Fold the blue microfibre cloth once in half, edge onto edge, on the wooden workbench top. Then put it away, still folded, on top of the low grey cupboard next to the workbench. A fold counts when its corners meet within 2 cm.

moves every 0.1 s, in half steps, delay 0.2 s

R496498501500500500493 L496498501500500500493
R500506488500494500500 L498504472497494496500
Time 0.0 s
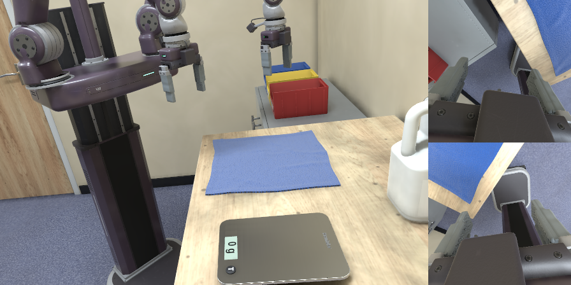C525 R473564470499600500426499433094e424458477 L545569524500600500425500434094e500459534

R506520471500486500494 L502516427495486491494
R510530456500480500500 L504524396494480487500
R513532452500478498493 L505526388494478485493
R514532454500478498500 L505526388492478483500
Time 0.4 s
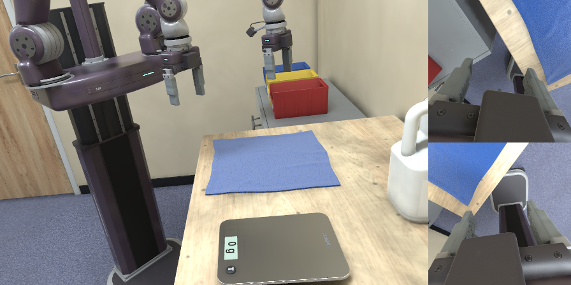C525 R474567466499600500430499428081e426460475 L546572514504600498430501429081e501460530

R512532456500478498493 L505526390490478483493
R510530456500476498500 L505524390490478485500
R510530456498476498493 L503524391490478485493
R512530454498478498500 L503524391490478485500
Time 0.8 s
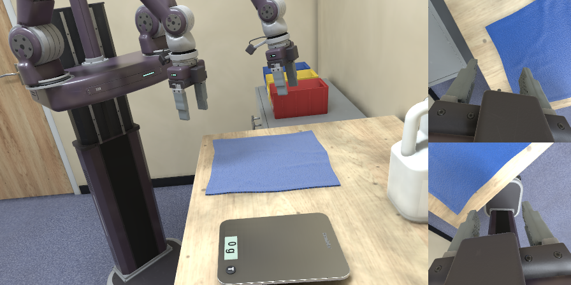C525 R478575455499600501445500416067e432467468 L547578488517598495444505417067e500467514

R514532454500478500493 L505524390492478485493
R512532456500478500500 L505524390492478483500
R512532456498478498492 L505524388492478483493
R512530454498478498500 L503524391490478483500
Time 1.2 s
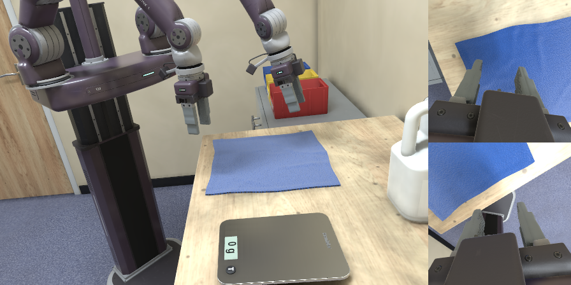C525 R481581446499600501458500409053e435472463 L549583468526596494457506410053e499474504

R512530456500478498500 L503524391490478483500
R512530456500478498500 L505524392492478483500
R512530456500478498500 L507524392492478483500
R512530456498478498500 L505524392492478485500
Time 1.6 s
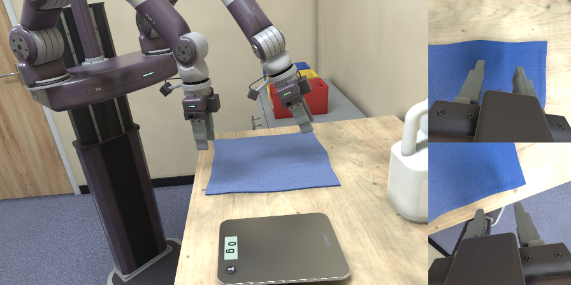C525 R483588436500600501474501403045e439480457 L550589445538592494474504404046e495487490

R512530456498478498500 L505522392490478483500
R508522469498484500500 L503516421492484487500
R502510486 L499508464
hold
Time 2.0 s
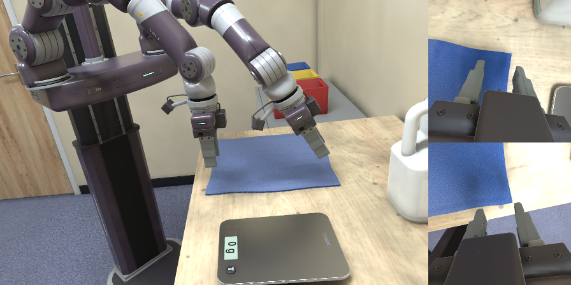C525 R486595427500600501490501401045e441488451 L551595422548588496490501401046e491509478

R497496506500500498500
R499496504 L499496504
hold
hold
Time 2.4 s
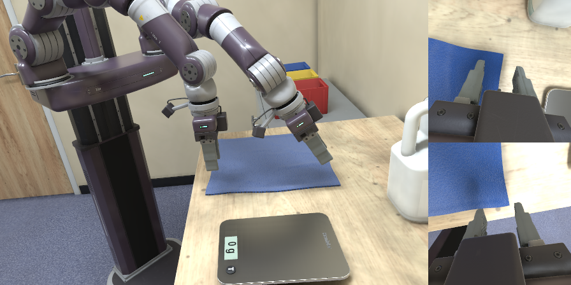C525 R486596426500600500491500400045e442490450 L551595420550587496491500400046e490516476

hold
hold
R497496505 L497494505
hold
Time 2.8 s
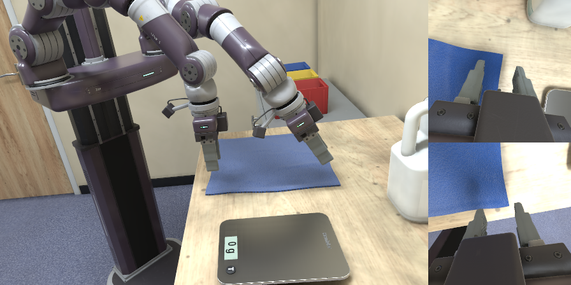C525 R487596426500600500491500400045e442490450 L551595420550587496491500400046e490516476

L497496505
R498498500
hold
R498500500 L496500503
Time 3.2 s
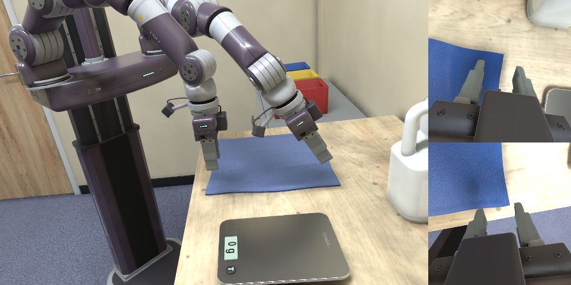C525 R486596426500600500491500400045e442490450 L551595420550587496491500400046e490515476

R498510500e502516498 L496510503e500514498
R498526502e502532498 L498526502e500532500
R498540502e502544498 L498540502e500546500
R498546500e504548497 L498544502e500552500
R498542500e502546498 L498542502e500548500
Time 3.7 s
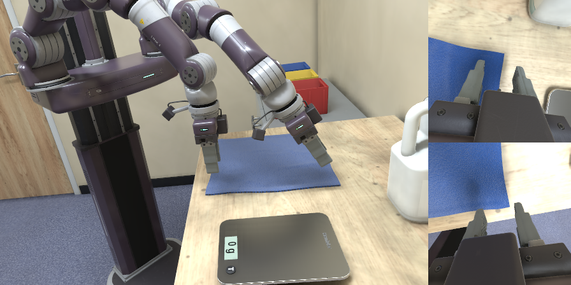C525 R486600426500600500491500400045e442495450 L551599420550587496491500400046e490520476

R496532503e500540500 L496530503e500538500
R498514502 L496514503
hold
hold
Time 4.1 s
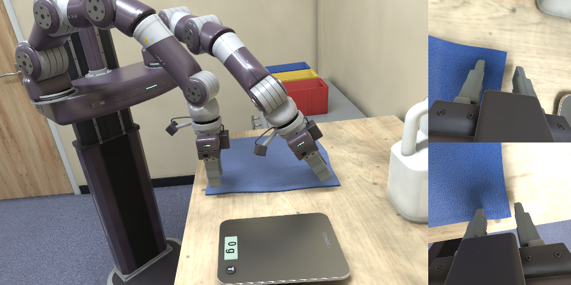C525 R486608426500600500491500400045e442502450 L551608420550587496491500400046e490527476

hold
L498498502
R500500502 L499500504
R512514502 L503512510
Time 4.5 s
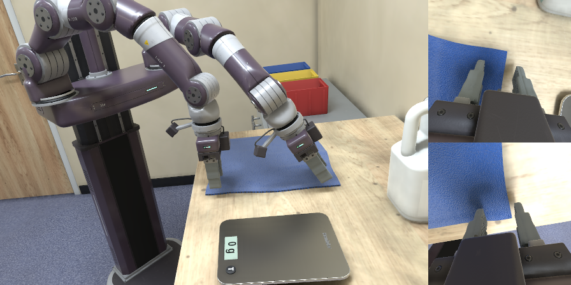C525 R486608426500600500491500400045e442502450 L551608420550587496491500400046e490527476

R529530504 L510526517
R525536505 L510534515
R510532503498500500500 L503532508498500498500
R498520500 L498518502
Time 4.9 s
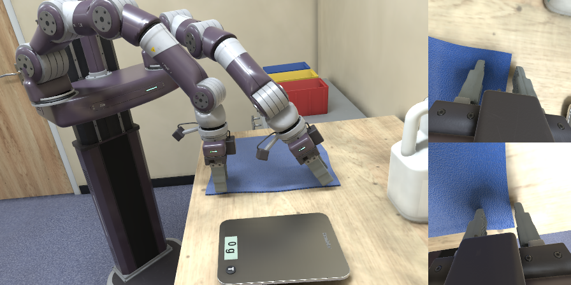C525 R490612426500600500491500400045e444507450 L553612422550587496491500400046e491529477

R496508501500500498497 L495512505500500500497
R498508500500500500496
hold
R498508498498500500503
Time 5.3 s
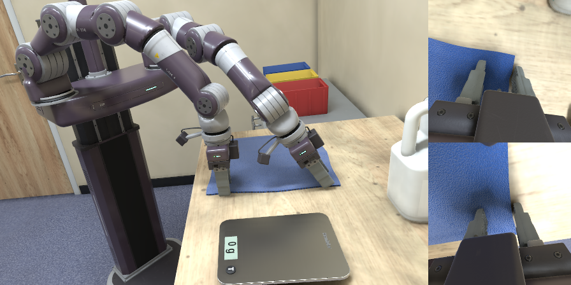C525 R491615427500600500491500400041e446510450 L553613422551586495491500400043e491532477

hold
hold
R497506505 L497506506
R497502508500500502490 L497502510498500502490
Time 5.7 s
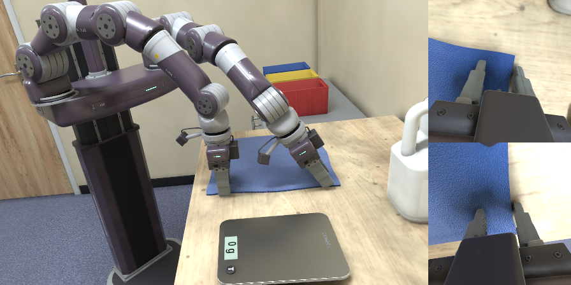C525 R491615426500600500491500400044e446510450 L553613422551586496491500400043e491532477

R498502512500500502490 L498500514
R498502514498500500490 L498500516498500502490
R497502519498500500490 L499502518500500502490
R496504517498500500490 L499502518500500500490
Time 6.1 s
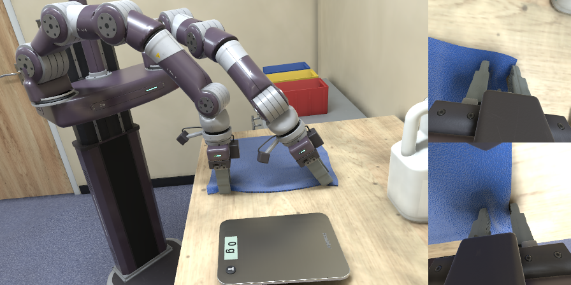C525 R491615428500600501491501400024e446510450 L553613424550586495491500400023e492529478

R498504514500500500490 L498502514500498500490
R497502510500500500493 L499502510500498500493
R497502508500500500493 L499500508500500500493
L499500506
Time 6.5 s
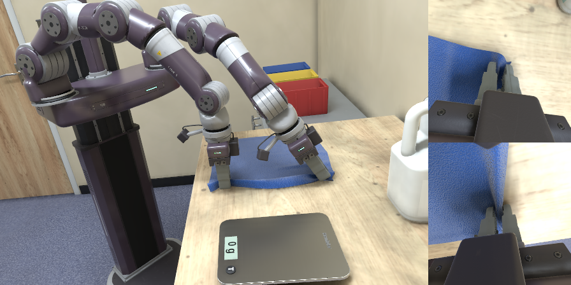C525 R492615431500600500491500400005e446509452 L553613427550586495492499400007e492526479

R497502506 L499500506
R497498508 L499498508
R498484512500500502490 L498482512
R498466516 L498464516
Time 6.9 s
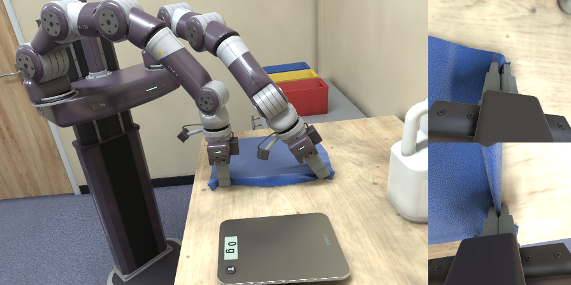C525 R492615431500600500491500400005e446509453 L553613427550586495491499400006e492525479

R500444526 L500442526
R498436533 L498434533
R497454523 L499452524
R497482508
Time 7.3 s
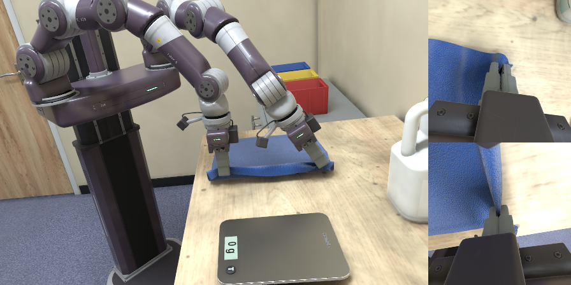C525 R492605436500600499491499400004e444500457 L554603432550586495491499400006e492512482

R500498500502500500500
hold
L496498501
hold
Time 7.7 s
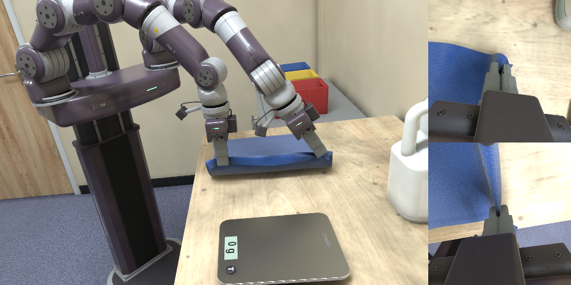C525 R492603437499600500491500400004e444499457 L554601433550586495491499400006e492510483

L496496503
R496498503 L498496500
R496498501 L498496500
R496498501
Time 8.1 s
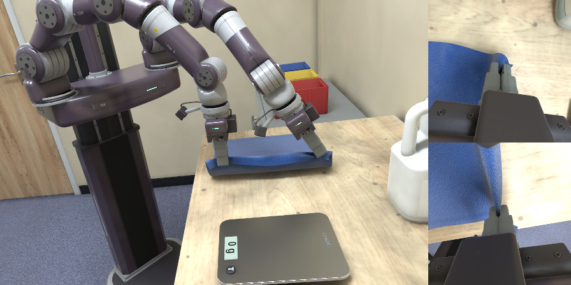C525 R492602437500600500492500400004e444499457 L554601433550586495491499400006e492510483

hold
hold
R498464529 L498462529
R500432559 L500430559
R499420581 L501420581
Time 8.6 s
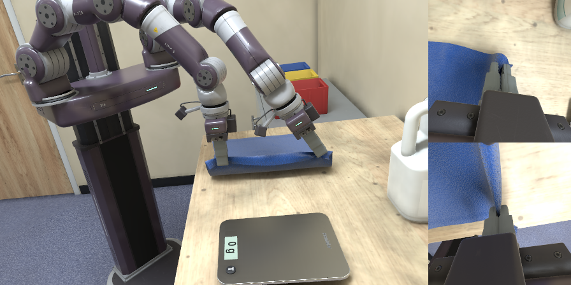C525 R492602438500600500491500400004e443496459 L554600434550586495491500400006e492507484

R500432589 L501432591
R503456592 L503456592
R503484594 L505484592
R503518592 L505518592
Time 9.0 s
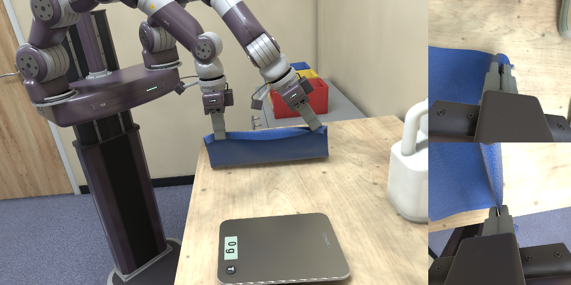C525 R493588452500600499491499400004e440487467 L554586448551586494491499400006e491492493

R503546591 L503546591
R501562583 L501562583
R500566575 L500566575
R501562564 L499560563502500500500
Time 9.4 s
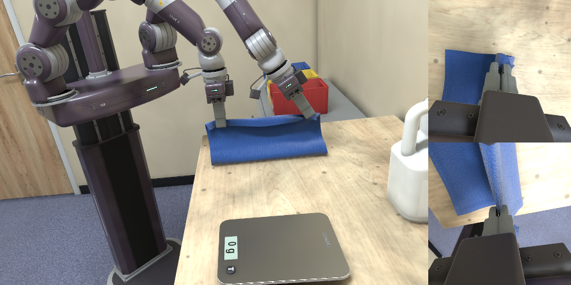C525 R494593474499600499491499400004e443490479 L556591469550586495491499400006e493490505

R500556555 L499552553
R498548543 L498546541
R498542533 L498540533
R499526518 L499522518
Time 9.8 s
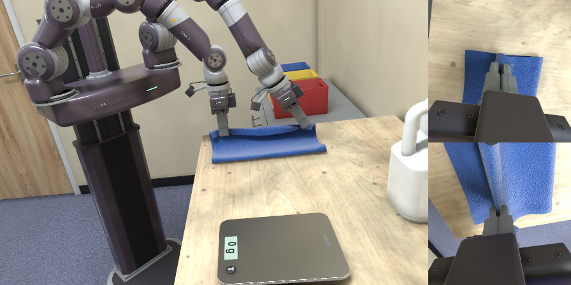C525 R495604485499600499492499400004e447497485 L557603481550587495491500400006e495497509

L497506506
hold
hold
hold
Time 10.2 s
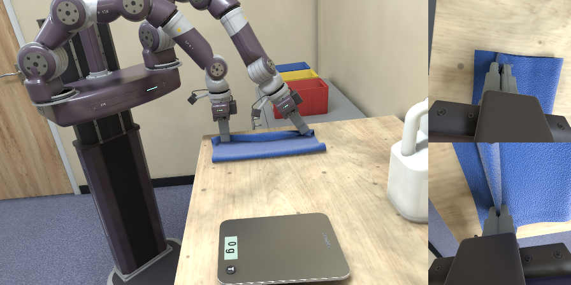C525 R496610490500600500492500400004e448501487 L557608485550587495491500400006e495501512

hold
R498498498 L500500500
R498500498 L500500498
R498500498
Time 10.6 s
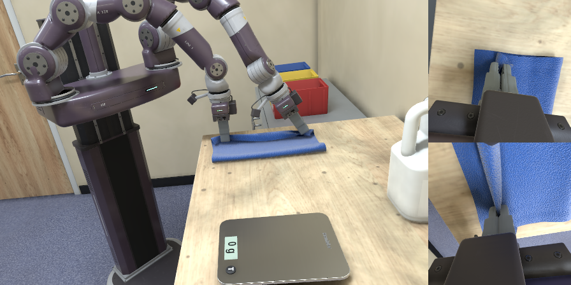C525 R495610490500600500492500400004e448501487 L557608485550586495491500400006e495502512

hold
hold
hold
R499506504 L501504508
R499512506500500500522 L504512516500500500520
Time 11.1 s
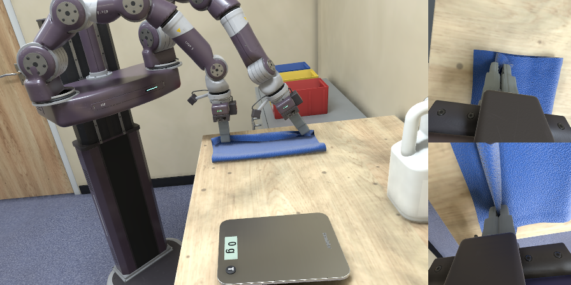C525 R496610489500600500492500400004e448501487 L557609485550586495491500400006e495502511

R499510506 L504510514
R499502504500500500537 L501502510500500500527
R499498508 L497496510
R498496514 L496496515
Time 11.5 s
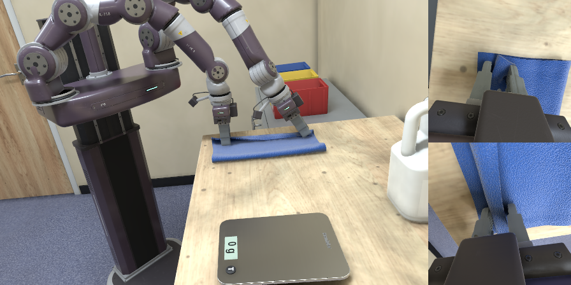C525 R496612490499600500492500400048e449503488 L558611487550587495491500400048e496504513

R498498529 L498498529
R500496542 L500496540500498500500
R501488548 L500486546498494500500
R500478546 L500478544496488503500
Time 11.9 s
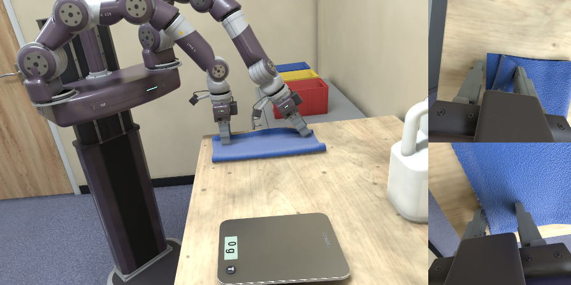C525 R496612496499600500492500400048e449504491 L558611493550587495492499400048e495503517

R496464527 L498468531495478507500
R493452505 L497462510495470509500
R493450493 L496464501493466509500
R490456485 L494474499493466509500
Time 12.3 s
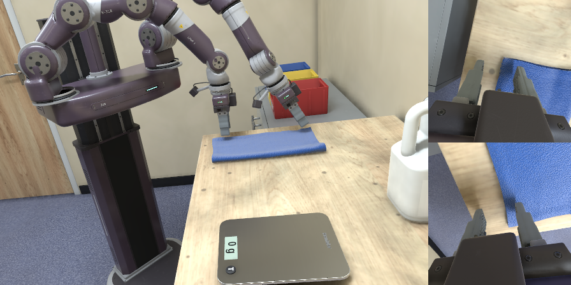C525 R497607502500600499492499400048e448501494 L559606500547588498503496400048e496499520

R480464474 L494484499491466511500
R468468458 L495492497491466511500
R453474438 L496498488493466509500
R445478423 L496498482493468509500
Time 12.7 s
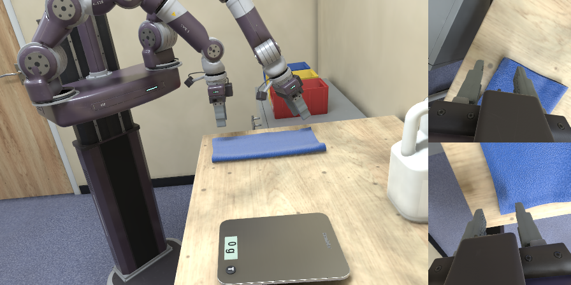C525 R494598498500600500492500400048e444493492 L558601499540591504529492405048e500491516

R437482414 L495498478493470509500
R435482412 L495496477493472507500
R434484414 L497498476491472507500
R434486420 L497498476491470507500
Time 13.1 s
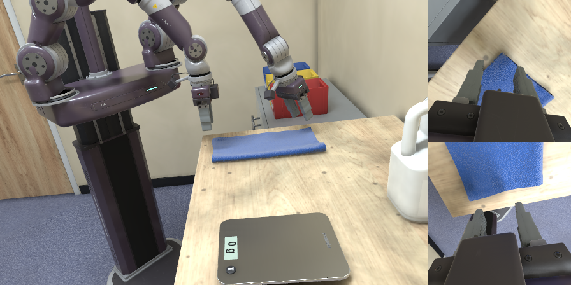C525 R480593479500600501492501400048e436482481 L558601495532594509553490416048e503491512

R442488433 L497498476491468509500
R450488446 L497498476491466509500
R456490458 L497500476491466509500
R459490463 L497502476491468509500
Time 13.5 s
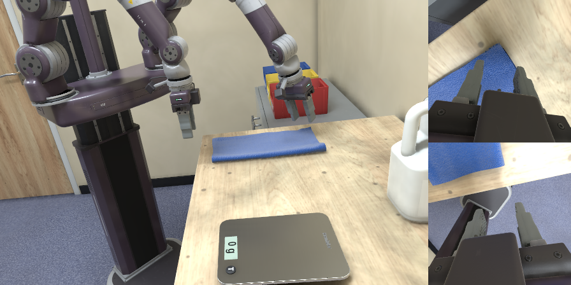C525 R470591467500600501492501400048e430477474 L558601490524597509570489429048e505492510

R461490467498500500500 L497504478491468509500
R464490471 L497506478491466509500
R466490474 L497508478491466509500
R468492476 L499508478489466510500
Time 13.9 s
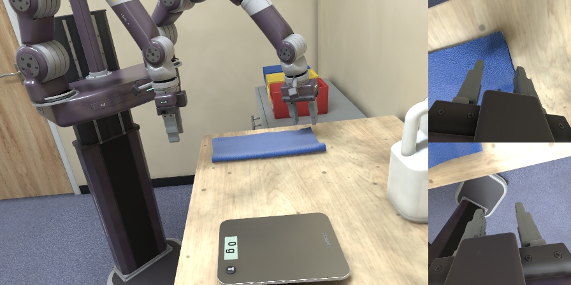C525 R461589459500600500491500400048e424474470 L557602485515599508586491450048e507495508

R473494482 L497510478489466510500
R476494487 L499510478491466509500
R481496493 L497512478491466509500
R483496496 L499510480491468509500
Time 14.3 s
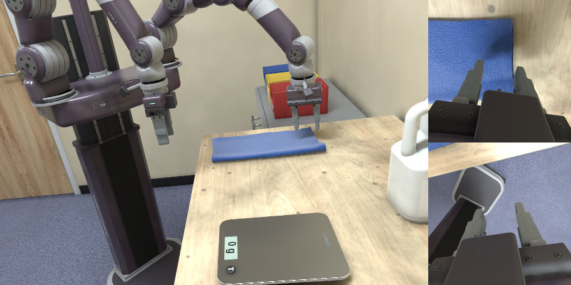C525 R456588455500600500492500400048e420472468 L557605480506600504596496474048e510500506

L498506486495480505500
hold
R496500503
hold
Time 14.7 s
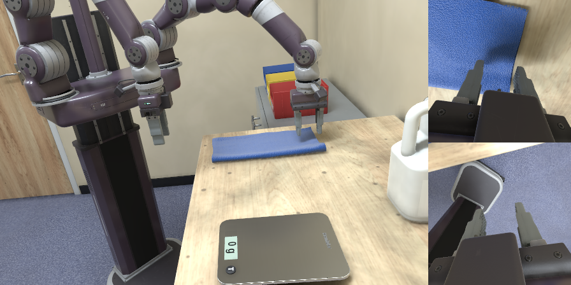C525 R453587454500600500492500400048e418471467 L557607477500600501600500492048e512505505

hold
hold
L499518504
L499536508
L499536508
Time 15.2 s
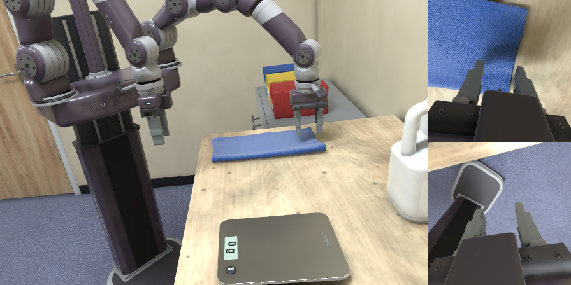C525 R453587454500600500492500400048e418471468 L557607477500600500600500492048e512505505

L499526504
L498514500
hold
hold
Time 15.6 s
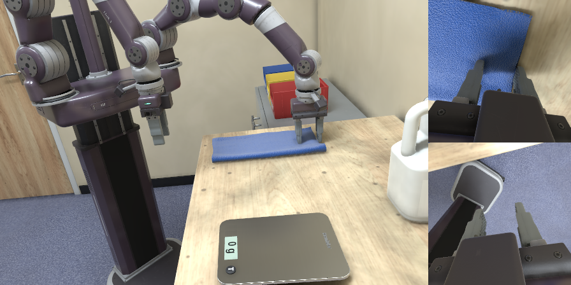C525 R453587454500600500492500400048e418471468 L558614478500600501600500492048e513510505

hold
L494504501
L490502501500500500490
L484504502500500500490
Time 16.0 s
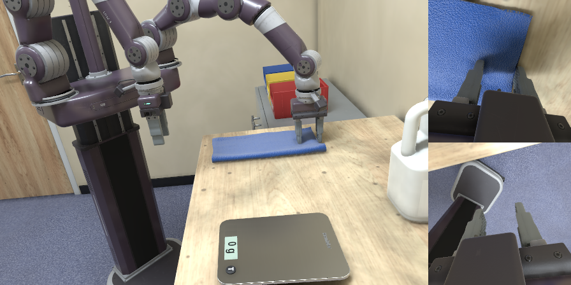C525 R453587454500600500492500400048e419471467 L558614478500600501600500492048e513510505

L480504503500500500490
L480504503500500500490
L482504502500500500490
L486504502500500500490
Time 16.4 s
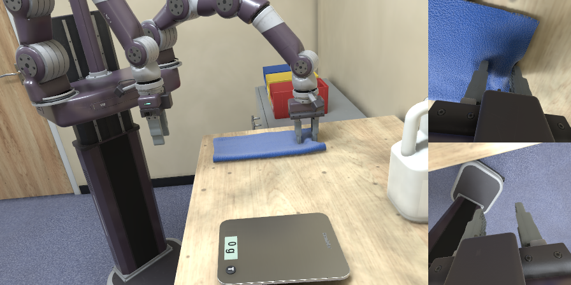C525 R453587454500600500492500400048e419471468 L555614478500600500600500492028e512508505

L486504502500500500490
L488504502500500500491
L490502501502500500492
L492502501502500502494
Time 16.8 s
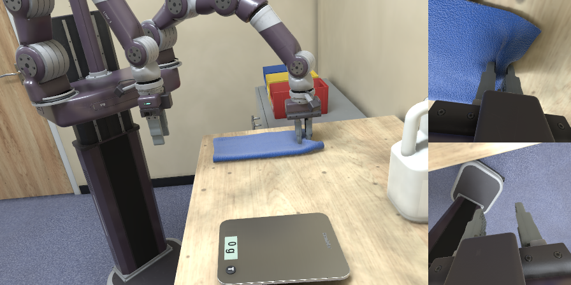C525 R453587454500600500492500400048e419471468 L553614478501600500600499492013e512507505

L492500501500500502494
L492486503500500500495
L492468503500500500495
L494444501
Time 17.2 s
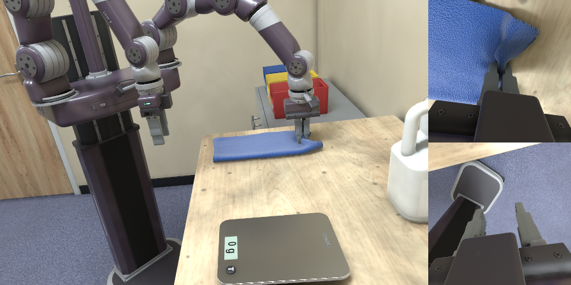C525 R453587454500600500492500400048e419471467 L553613478500600500600500491009e511506505

L496430501
L496450501
L496480501
L498496500
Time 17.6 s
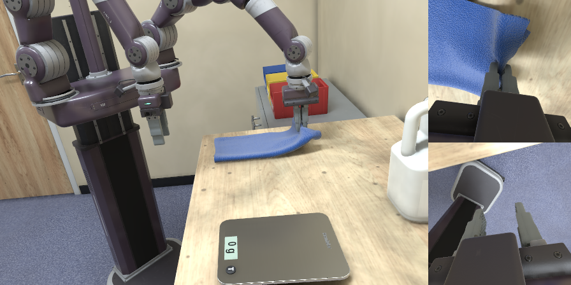C525 R453587454500600500492500400048e418471468 L552602478501600500600499491008e509499506

hold
hold
hold
L486454502499500492500
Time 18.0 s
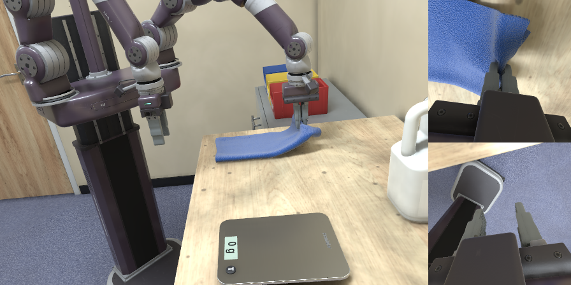C525 R453587454500600500492500400048e419471468 L552602478500600500600500491008e508497507

L476410501500500484500
L470386500499498482500
L468386502500498486500
L470386502500500488500
